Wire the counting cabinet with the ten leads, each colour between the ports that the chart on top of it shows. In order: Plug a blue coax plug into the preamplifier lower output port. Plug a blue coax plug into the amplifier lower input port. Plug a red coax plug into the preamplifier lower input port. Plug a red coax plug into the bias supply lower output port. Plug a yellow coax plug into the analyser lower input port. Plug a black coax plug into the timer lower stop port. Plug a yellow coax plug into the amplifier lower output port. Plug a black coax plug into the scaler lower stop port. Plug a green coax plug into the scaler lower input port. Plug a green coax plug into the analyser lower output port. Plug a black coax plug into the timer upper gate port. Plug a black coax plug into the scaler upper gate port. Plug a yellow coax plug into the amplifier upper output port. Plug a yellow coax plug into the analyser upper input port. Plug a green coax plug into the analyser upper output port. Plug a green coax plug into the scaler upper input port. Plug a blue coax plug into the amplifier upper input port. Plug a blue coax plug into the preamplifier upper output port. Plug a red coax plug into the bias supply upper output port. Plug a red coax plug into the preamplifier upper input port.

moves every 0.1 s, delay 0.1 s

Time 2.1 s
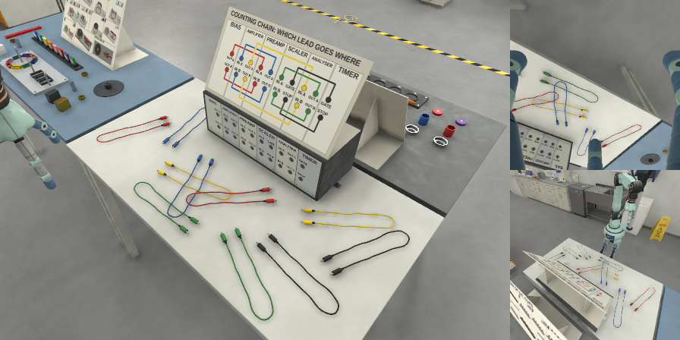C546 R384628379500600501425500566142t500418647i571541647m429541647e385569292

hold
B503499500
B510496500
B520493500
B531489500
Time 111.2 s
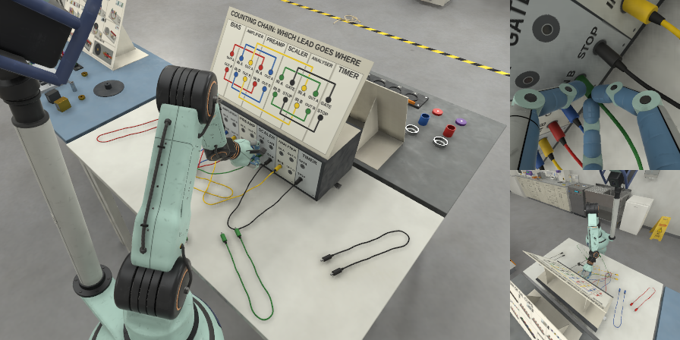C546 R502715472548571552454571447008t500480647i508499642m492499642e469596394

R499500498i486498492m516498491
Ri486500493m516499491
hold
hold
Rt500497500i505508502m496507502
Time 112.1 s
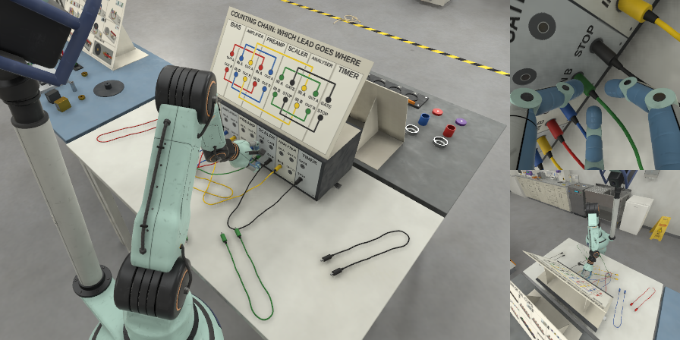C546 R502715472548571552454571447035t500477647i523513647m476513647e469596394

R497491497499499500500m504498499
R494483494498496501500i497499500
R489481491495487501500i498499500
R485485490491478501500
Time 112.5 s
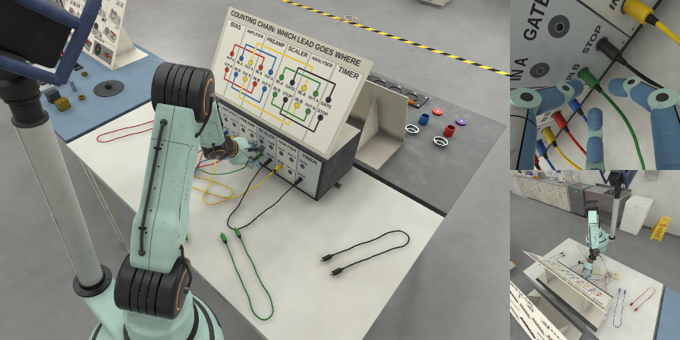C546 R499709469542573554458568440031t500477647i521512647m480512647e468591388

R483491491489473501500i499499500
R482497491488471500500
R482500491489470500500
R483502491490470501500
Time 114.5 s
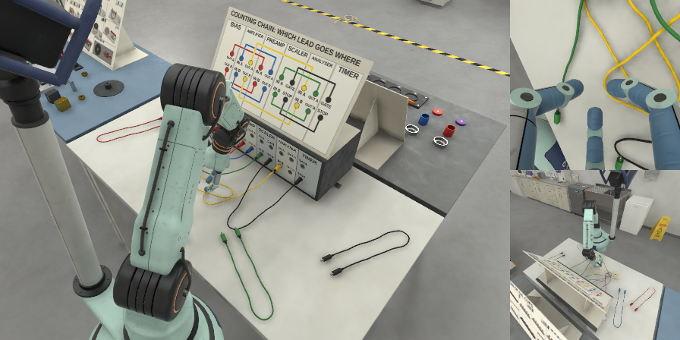C546 R459713439460590482591542505030t500477647i520512647m480512646e473594390

R486502484494469506500
R485502484494469506500
R486502485494469506500
R486501485493469506500
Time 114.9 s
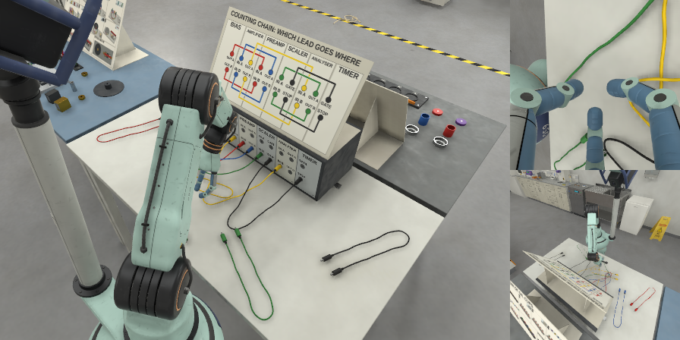C546 R453713431467584457575551542030t500477647i520512647m480512646e468599397

R486501485492469507500
R487501486493470507500
R487501486492469507500
R487501488492470507500
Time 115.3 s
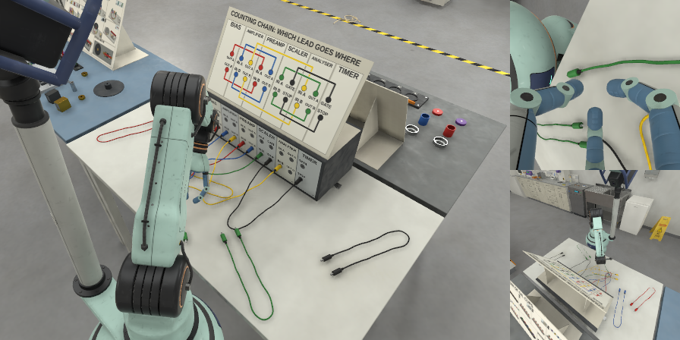C546 R448713424484575436544563564030t500477647i520512647m480512646e461604403

R487502488491470507500
R488503488491470507500
R488505489491470507500
R488506490490471506500
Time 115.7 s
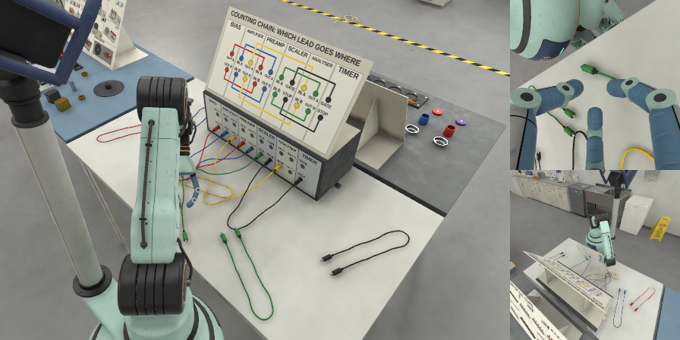C546 R443714419509566425505575566030t500477647i520512647m480512646e450610407

R490508492490474505500
R492510494492478505500
R495511496495485503500
R498509498497493501500
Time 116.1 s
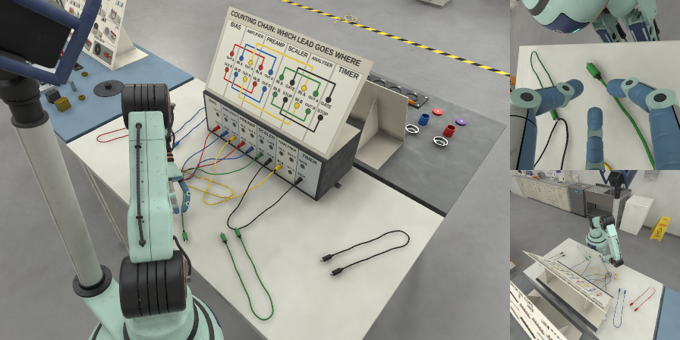C546 R440718416530558424480581555030t500477647i520512647m480512646e440616410

R499506500
hold
hold
hold
R507503488499502500500t500503499i496498498m503498499
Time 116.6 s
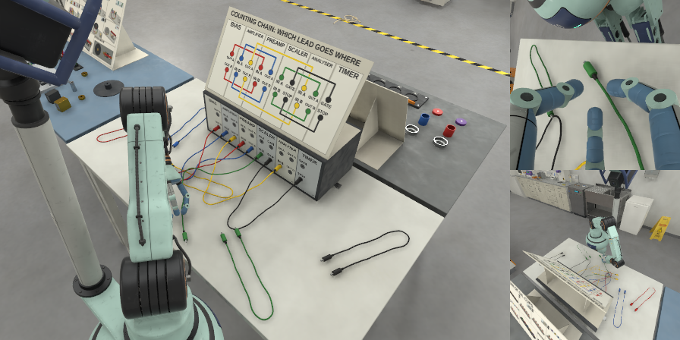C546 R440720416531557424479582553030t500477647i520512647m480512646e440617411

R514506476499503500500t500511496i485491493m514492494
R513508477499504500500t500504499i495497498m505497498
R509510484499504499500t500512495i485491492m515492492
R505512491498503499500t500500501i500500501m501500501
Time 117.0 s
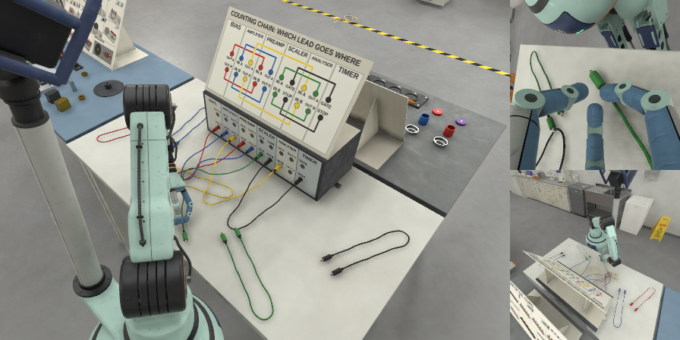C546 R444722407527556422482583553012t500484644i511506643m488507643e444616410

R503512494499502500500t500496503i507504504m494503504
R502509497t500492504
R501507498500501500500
hold
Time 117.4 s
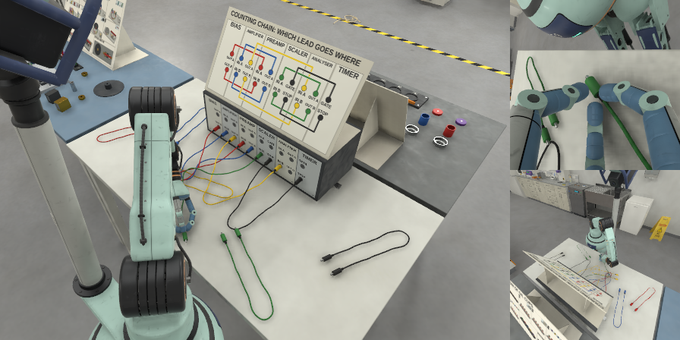C546 R446727405525555420484584552020t500482647i515509646m485509646e444619412

hold
Rm499503501
Ri502504502m498504501
Ri490496500m510496500
Ri482492491m518491491
Ri483492491m517492491
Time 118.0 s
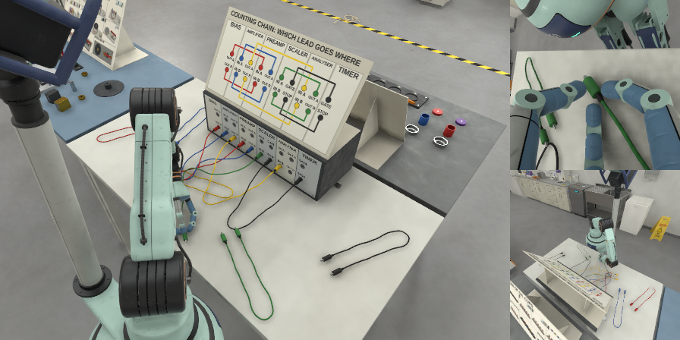C546 R446727405525555420484584552016t500481647i512506646m487506646e444619412

Rm512494492
R500500500i491499495m509499495
Ri491501496m509501496
hold
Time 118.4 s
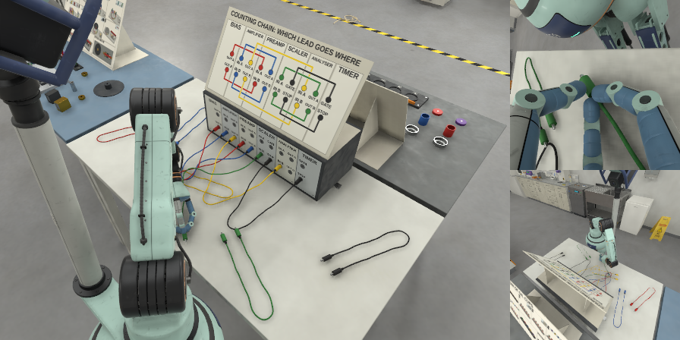C546 R446728405525555420484584552008t500481647i508501643m492501643e444619412

hold
hold
hold
Ri483493488m517493488
Ri483493487
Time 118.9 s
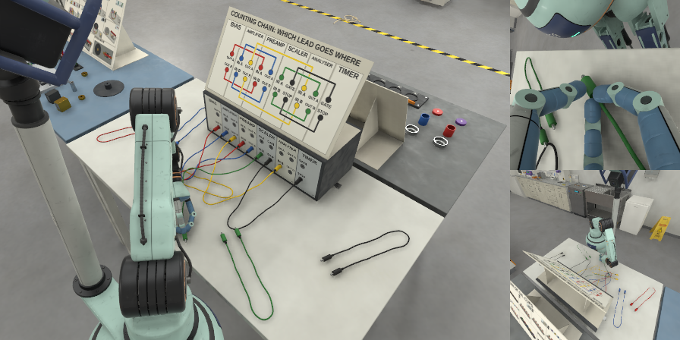C546 R446728405525555420484584552008t500481647i508502643m492502643e444619412

hold
Ri484498490m516498490
hold
Ri485499492
hold
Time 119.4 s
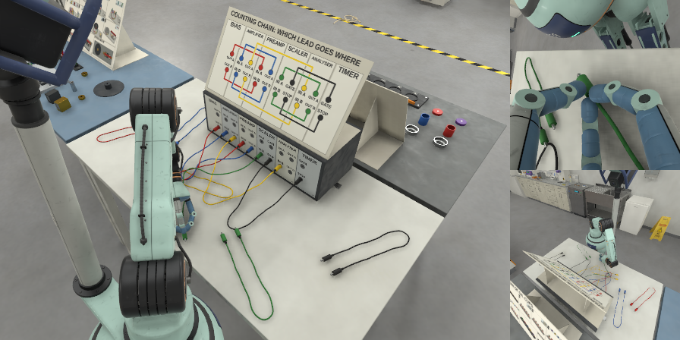C546 R446728405525555420484584552008t500481647i508498641m492498642e444619412

hold
hold
R501491500500499500500
R503480501500497500500
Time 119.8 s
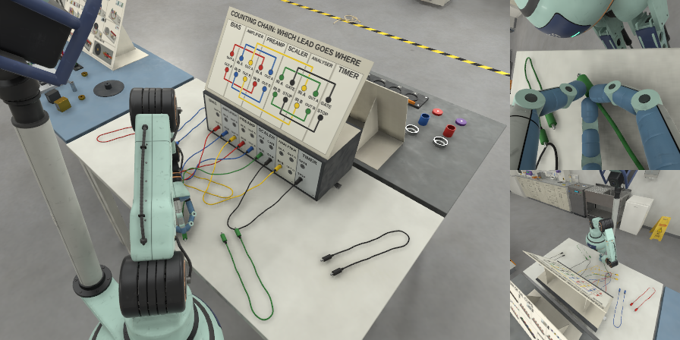C546 R446727405525554420484584552008t500481647i508498641m492498641e445618412

R516473505500490501500
R530472509501482502500
R541478513500476502500
R547486516499472501500
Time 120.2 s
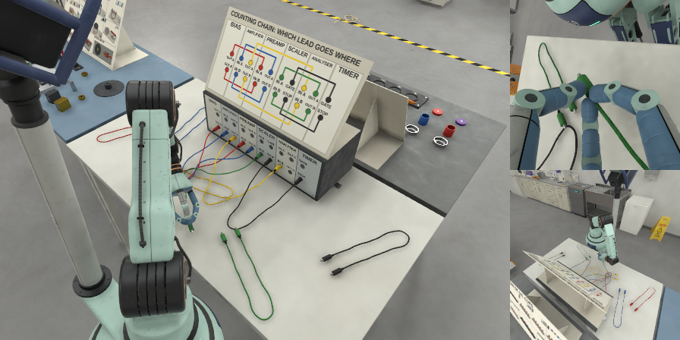C546 R455716408539556427472583549008t500481647i508498641m492498641e446608406

R549493518499470501500
R550497519498469501500
R551500520497470501500
R550501521496470501500
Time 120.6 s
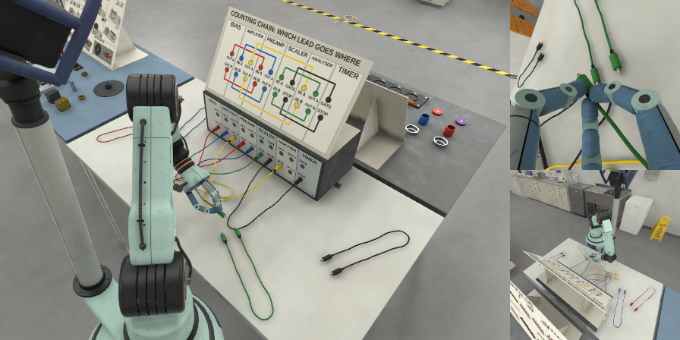C546 R478713416565556448452583530007t500481647i508498641m492498641e451605403

R548500521496470500500
R547500522496470500500
R545500522495470501500
R543499521494470500500
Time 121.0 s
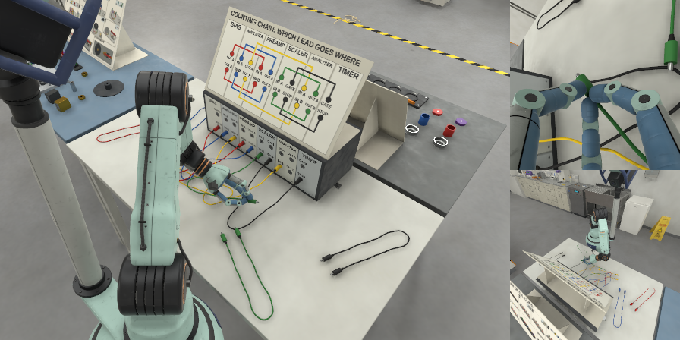C546 R499713426580555476444583502007t500481647i507498641m493498641e458602401

R539500521494470500500
R533500519494471500500
R524499516494471501500
R517499514494470502500
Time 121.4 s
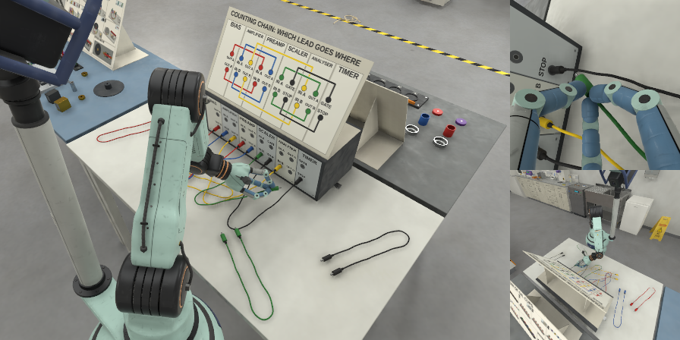C546 R515713436584554507450581470007t500481647i507498641m493498641e466598396

R512498511494471503500
R509498509494472503500
R507499509495475503500
R507501508496480503500
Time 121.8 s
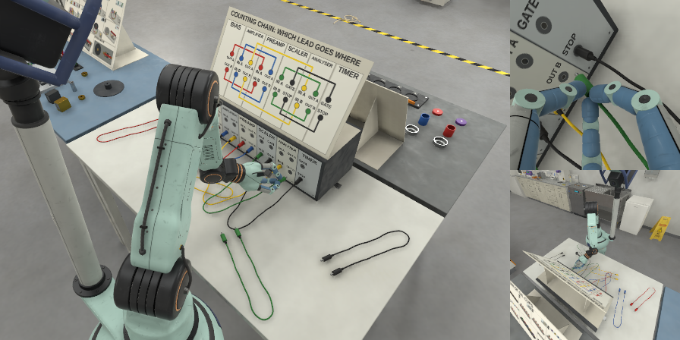C546 R520712442573559535465575445007t500481647i507498641m493498641e473593389

R508503507498487502500
R508504506499493502500
R505503504
hold
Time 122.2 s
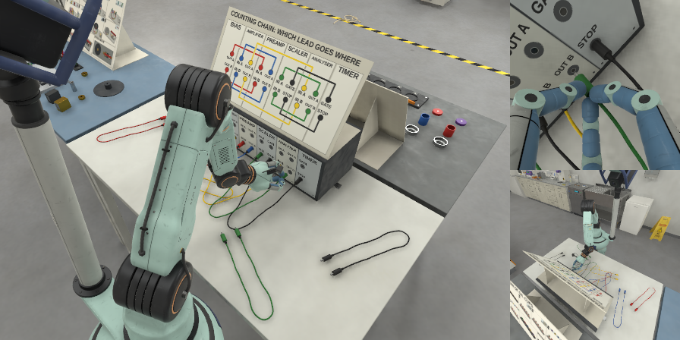C546 R522714445564563544472573437007t500481647i507498641m493498641e476593387

R500500500501500500500
hold
hold
R501503503497501502500
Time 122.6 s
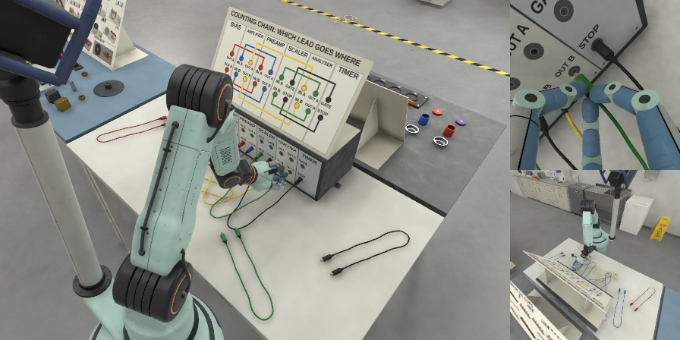C546 R523714445564563545472573438007t500481647i507498641m493498641e477593387

R502505506496503503500
R503504507497502502500
R503503505
R503501504
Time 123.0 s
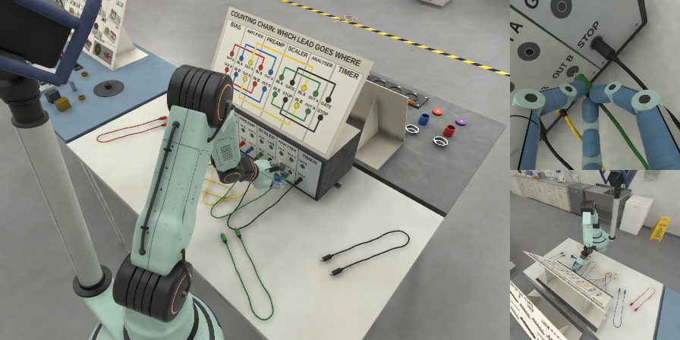C546 R523715447563566540469569435007t500481647i507498641m493498641e477594389

R503500503
R503500504
R504499505
R506499506
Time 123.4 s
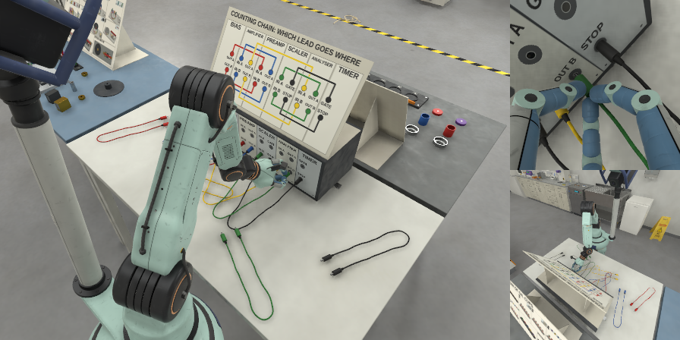C546 R525716449563566540468569435007t500480647i507499641m493499641e477594389

R507499507
R507499508
R507499508
R506500506501500500500
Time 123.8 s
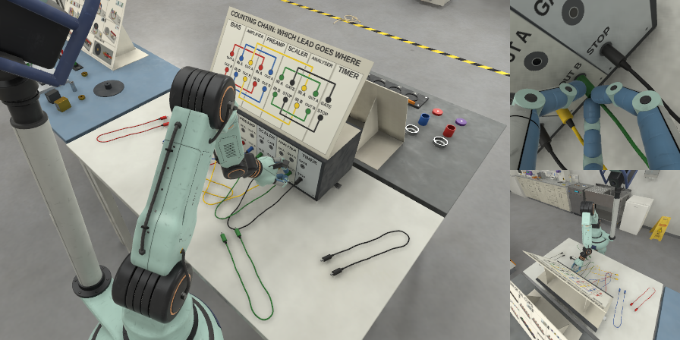C546 R526715450563567540468569435007t500480647i507501642m492501642e478595389

R505501505
R502501502
R499502499
R498502497
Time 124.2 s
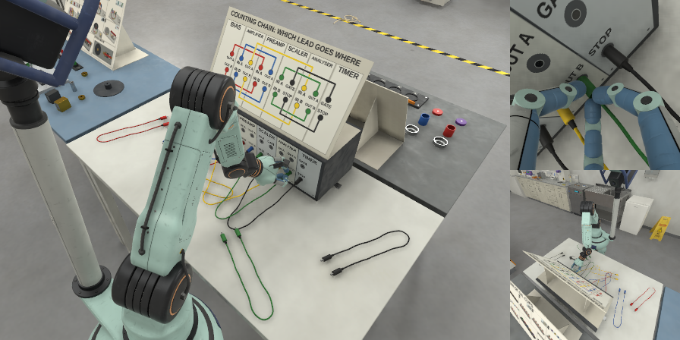C546 R526715450563566540468569436007t500480647i507501642m492501642e478594389

R497501496
hold
hold
hold
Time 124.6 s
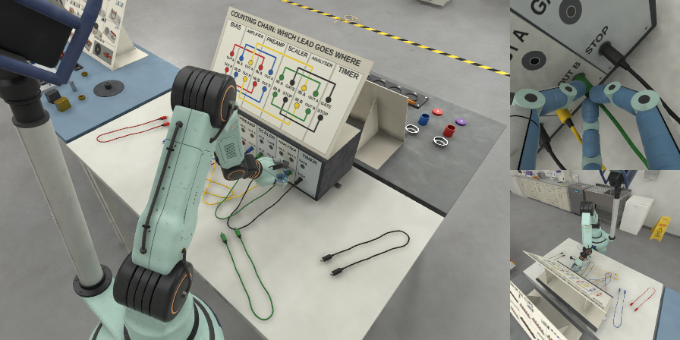C546 R526716450563566541468570436007t500480647i507498641m492498641e478594389

Rt500497500i516514506m484513506
R498500498i519516506m481516506
Ri521518507m479518507
Ri509508503m492508503
Ri499500500m502501500
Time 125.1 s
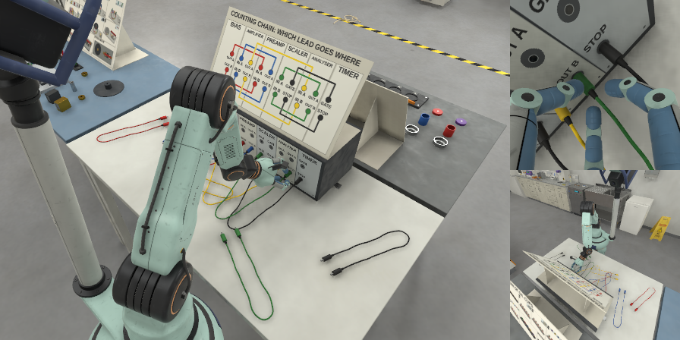C546 R525716449563566541468570436036t500478647i524514648m475514648e478594389

Ri495497499m506497499
R498495499500501500500
R495487496500502500500
R496481491501508501500
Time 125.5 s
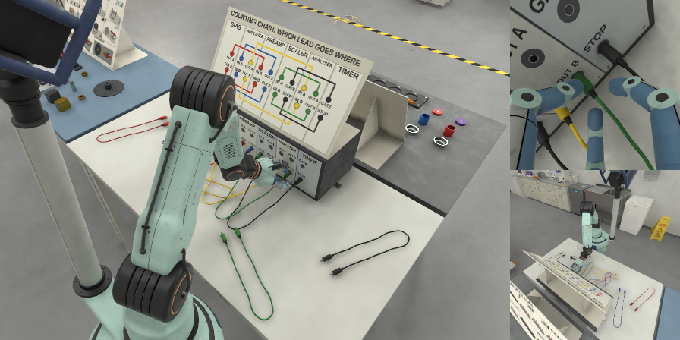C546 R524714449563566540468570436031t500477647i521512647m480512647e476592387

R501481484504518502500
R506484480507525503500
R512490478508529504500
R515494477508531504500
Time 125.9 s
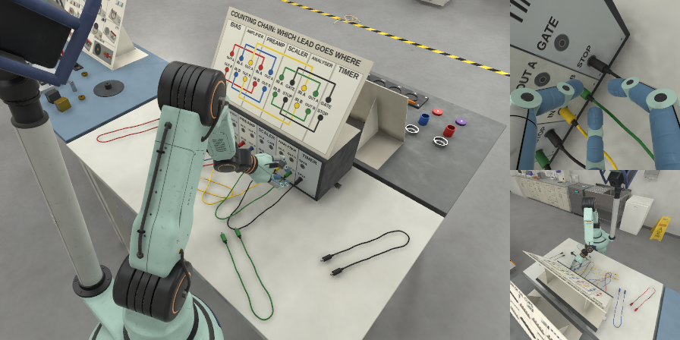C546 R526707441570566526449572453030t500477647i520512647m480512647e474588383

R516495476508532504500
R517496475507532503500
R517497476507532503500
R516498477507532503500
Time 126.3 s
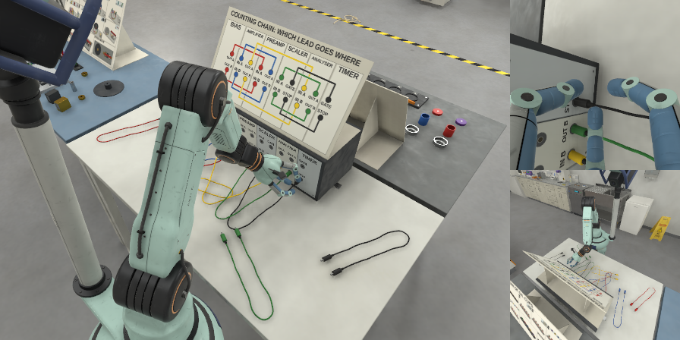C546 R533705430573569500431572491030t500477647i520512647m480512647e476589383

R516498476507532503500
R515498476507532503500
R515497476507531503500
R515497477507531503500
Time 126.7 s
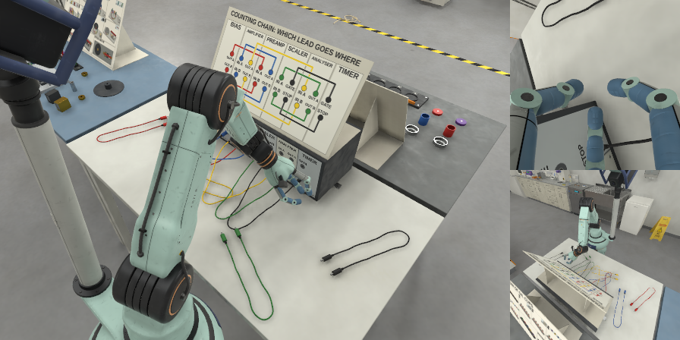C546 R539704419563574475434568532030t500477647i520512647m480512647e480590382

R515498478506531503500
R515498478506531503500
R515498478506531503500
R514499478506531503500
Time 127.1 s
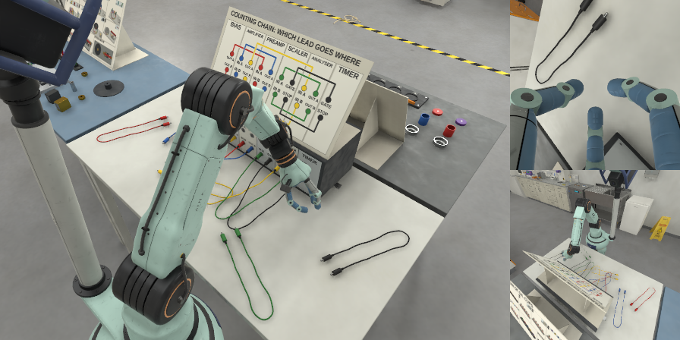C546 R545703408543580458455560566030t500477647i520512647m480512647e488592381

R514499478505531503500
R515499480505531503500
R515500481505532504500
R515501482504531504500
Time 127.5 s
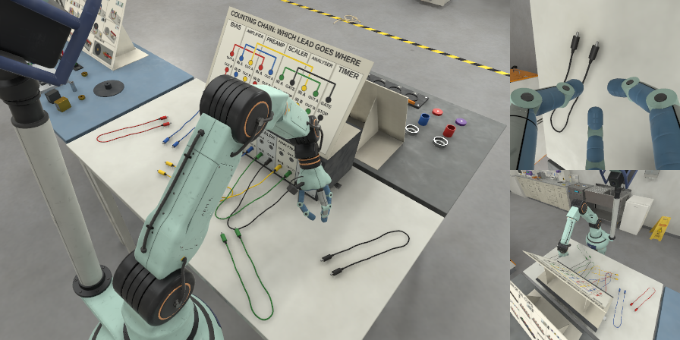C546 R551703399517585450489552585030t500477647i520512647m480512647e497596378

R515503483503531504500
R515505486501531503500
R514507489500532504500
R513509492499531504500
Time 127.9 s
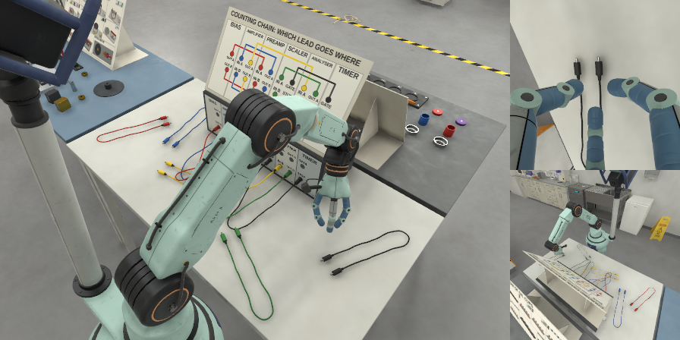C546 R556704392488587452527549583030t500477647i520512647m480512647e509604376

R513510493497531505500
R514512494496531505500
R514515495495532506500
R512516497495529506500
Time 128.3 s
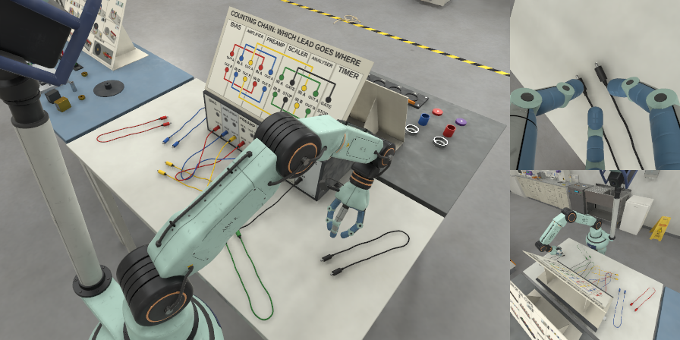C546 R562709390460583461558556560030t500477647i520512647m480512647e522618374

R511517498495525506500
R508516499496518505500
R505514499497510504500
R502509500
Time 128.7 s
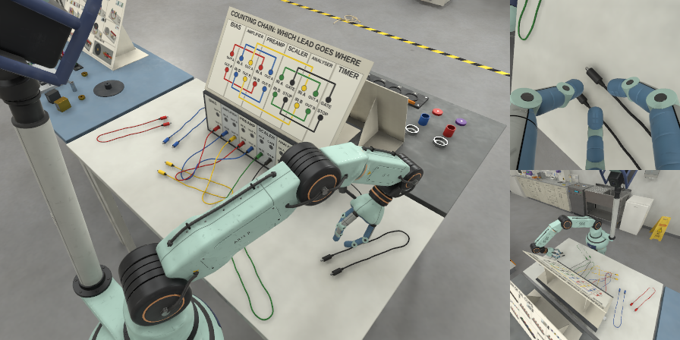C546 R565715389442576471568565534030t500477647i520512647m480512647e531633372

hold
R500501501
hold
hold
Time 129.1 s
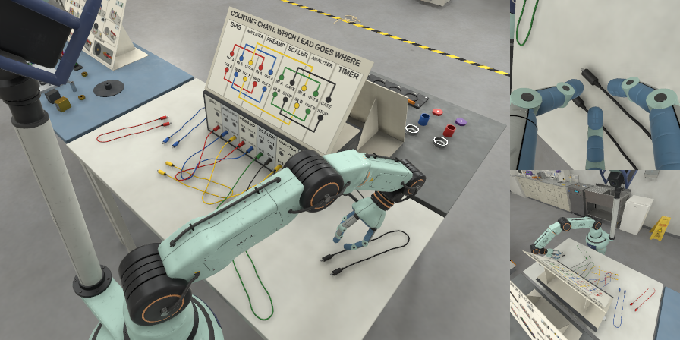C546 R565717390441576472568565533030t500477647i520512647m480512647e531634372

R495506494498500504500t500503499i496497498m504497498
R490512488497500507500t500510496i487492494m513492494
R490515488497500507500t500505499i494496498m506496498
R493515492497500507500t500510496i487493494m513493494
